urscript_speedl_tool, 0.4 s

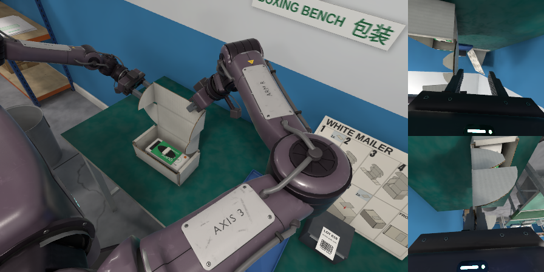R 3 465 545, -48 82 31, -57 -2 -82, 2. L -158 559 710, 85 34 -40, 42 -1 91, 52. Base. Camera 732, 7 74 67, 100 -9 0

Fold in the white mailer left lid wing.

speedl(in_tool([-0.001, 0.001, 0.000, 0.00, 0.00, 0.00]), a=5) # right
rq_move(248) # right
speedl(in_tool([0.025, -0.102, 0.031, 0.02, 0.07, -0.01]), a=5) # left
rq_move(133) # left
set_base([0.000, 0.000, 0.000])
